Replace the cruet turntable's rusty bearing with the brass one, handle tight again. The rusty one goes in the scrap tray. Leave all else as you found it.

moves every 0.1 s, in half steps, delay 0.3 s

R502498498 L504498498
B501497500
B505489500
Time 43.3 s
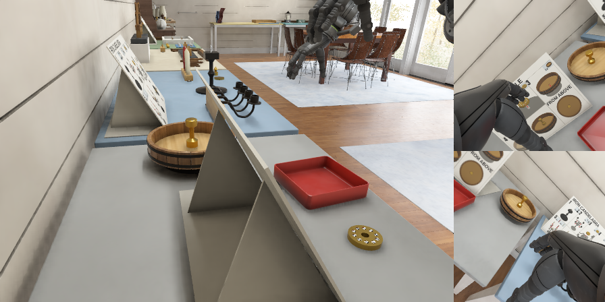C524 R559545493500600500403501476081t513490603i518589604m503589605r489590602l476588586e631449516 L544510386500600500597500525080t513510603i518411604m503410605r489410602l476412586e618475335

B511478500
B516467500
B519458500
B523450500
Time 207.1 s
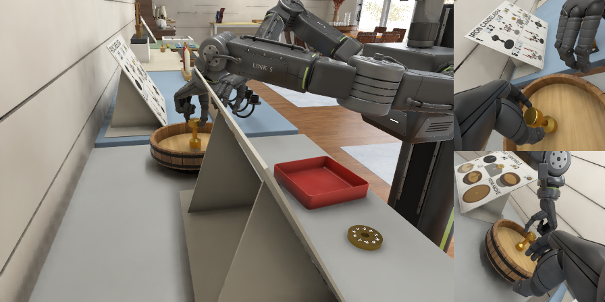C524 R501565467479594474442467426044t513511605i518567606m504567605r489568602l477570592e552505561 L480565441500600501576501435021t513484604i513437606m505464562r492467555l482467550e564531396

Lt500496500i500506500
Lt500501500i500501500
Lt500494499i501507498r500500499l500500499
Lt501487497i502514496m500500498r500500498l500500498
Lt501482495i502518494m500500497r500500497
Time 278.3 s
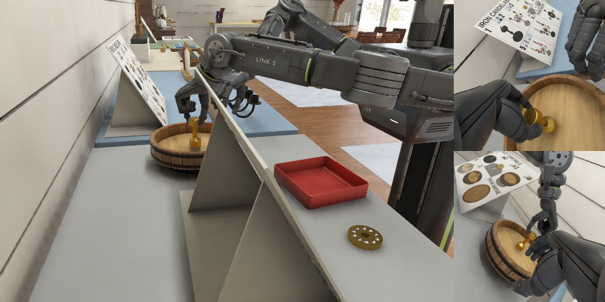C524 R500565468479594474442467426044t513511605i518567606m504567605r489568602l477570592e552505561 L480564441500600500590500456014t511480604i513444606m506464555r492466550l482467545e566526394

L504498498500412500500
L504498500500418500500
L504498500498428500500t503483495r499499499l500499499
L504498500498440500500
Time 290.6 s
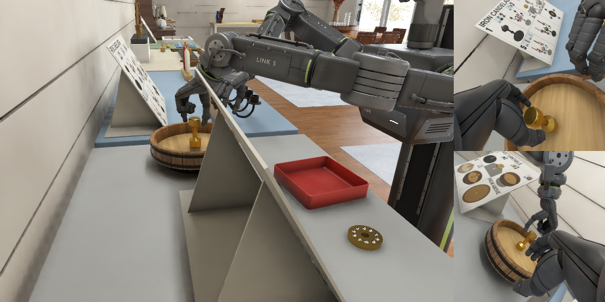C524 R500565467479594474442467426044t513511605i518567606m504567605r489568602l477570592e552505561 L480564441500600501581501442028t512489604i512432605m505464562r492467555l482467550e565530395

hold
hold
hold
Lt500495500i500505500
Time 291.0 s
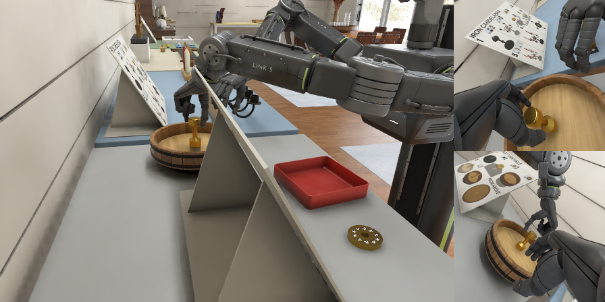C524 R500565467479594474442467426044t513511605i518567606m504567605r489568602l477570592e552505561 L480564441500600501575501434028t512489604i512432605m505464562r492467555l482467550e564532396

hold
Lt500495500i500505500
Lt500496500i500505500
Lt500496500i500505500
Lt500496500i500505500
Lt500496500i500506500
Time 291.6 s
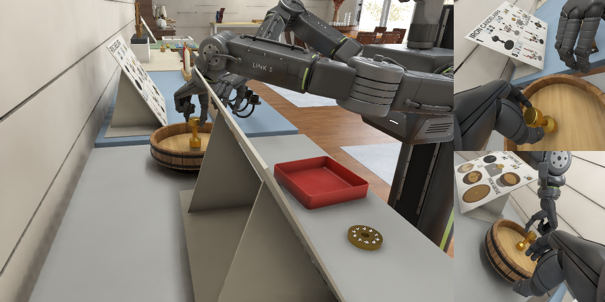C524 R500565467479594474442467426044t513511605i518567606m504567605r489568602l477570592e552505561 L480564441500600501575501434021t512484604i512437605m505464562r492467555l482467550e564532396

Lt500501500i500506500
L502498498500494500500t501496499i501505499
L502498498500482500500t501488497i502511496m500500498r500499498l500499498
L502498496500464500500t502481495i503517494m500500497r500500497l501500498e508480490
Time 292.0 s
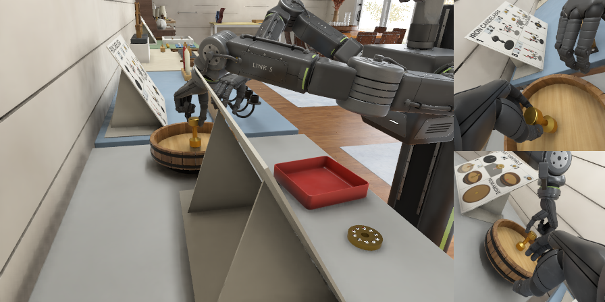C524 R500565467479594474442467426044t513511605i518567606m504567605r489568602l477570592e552505561 L480564441500600501575501434016t512482605i512442606m505464562r492467555l482467550e564532396

L504496498500448500500l501500498
L504496498500432500500i502517495m500500497r500500498l501500498
L504496498500422500500r500500498
L504496500500414502500m501500497r500500498l500500498
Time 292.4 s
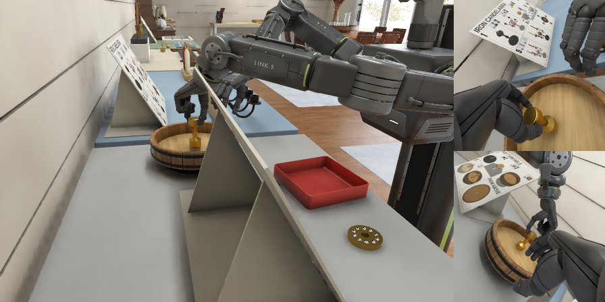C524 R500565467479594474442467426044t513511605i518567606m504567605r489568602l477570592e552505561 L480564441500600500585500447014t512480604i514443605m505464559r492466553l482467548e565529395

L502496500500410502500r500500498l500500498e498458534
L502496500500410502500
L502496500500416502500t503483495m500500498r500500498l500500498
L504496500500424500500
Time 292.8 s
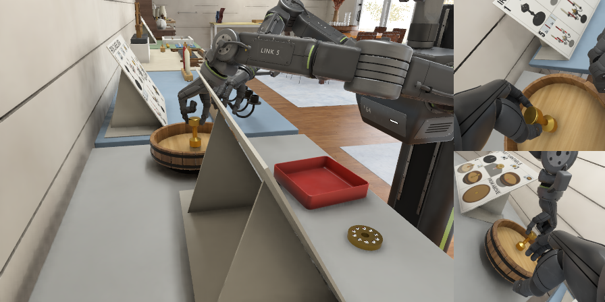C524 R500565467479594474442467426044t513511605i518567606m504567605r489568602l477570592e552505561 L480564441500600500600500491014t512479604i514443605m506464556r492467551l482467546e566522396

L502498500500434500500
L502496500500450500500t504483495m500499499r500499499l500499499
L502494500500468500500
L504492500
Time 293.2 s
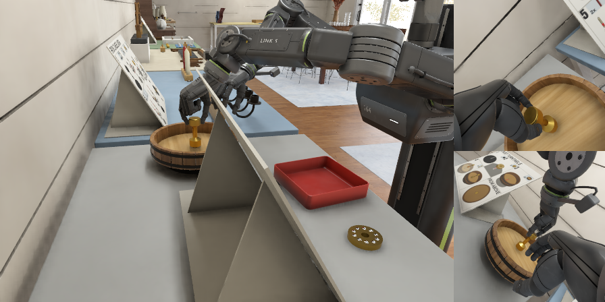C524 R500565467479594474442467426044t513511605i518567606m504567605r489568602l477570592e552505561 L479564441500600500594500535014t512480604i514443605m506464554r492467549l482467544e564519404

hold
Lm500499499r499499499l500499500
hold
hold
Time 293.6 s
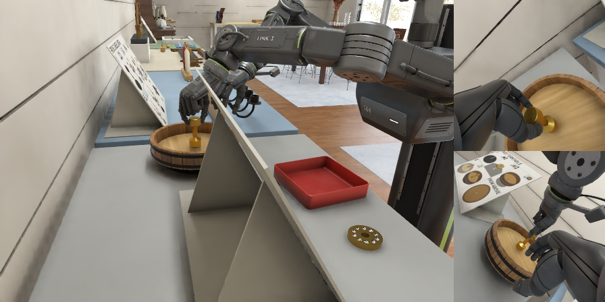C524 R500565467479594474442467426044t513511605i518567606m504567605r489568602l477570592e552505561 L479564441500600500588500547014t513480604i514443605m506463553r492466548l482466543e563519408

hold
L504498500
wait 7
Lt503486497i501514496r500499500
Lt501495499i500506499
Lt500501500i500499500r500501500
Lt500501500r500501500
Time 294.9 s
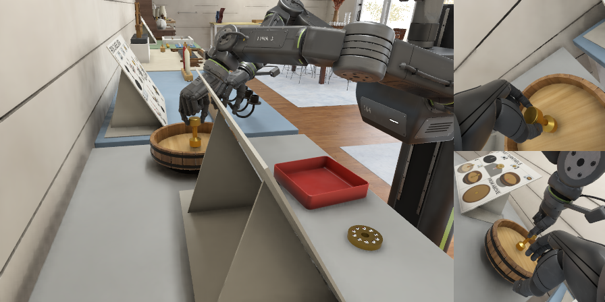C524 R500565467479594474442467426044t513511605i518567606m504567605r489568602l477570592e552505561 L479564441500600500588500547015t513480604i513443605m506462552r491465547l482465543e563519408

Lt500502500i501499500
Lt500502500i500499500
L502500498t500505500i500495500m500500501r500500501l500500501
Lt500507500i499492499m500501504r500501503
Lm500500505l501502503
Lm500500505r500501505l500501503
